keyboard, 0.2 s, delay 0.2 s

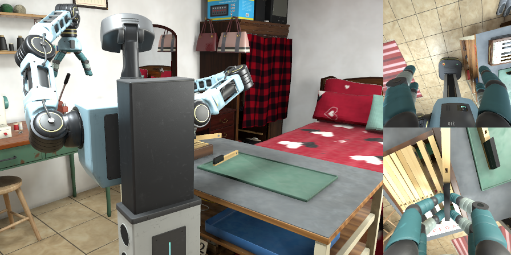R -20 396 1540, 1 100 0, 44 0 -90, 5, tips 19 -11 130, 19 10 131, -19 11 130, -19 -11 131. L -463 91 1314, 0 100 0, 83 0 56, 112, tips 19 66 131, 19 -66 131, -19 -66 131, -19 66 131. Base. Camera 520, 0 23 97, 100 0 0

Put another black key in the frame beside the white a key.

R> a16 f6 s5 q5 x5
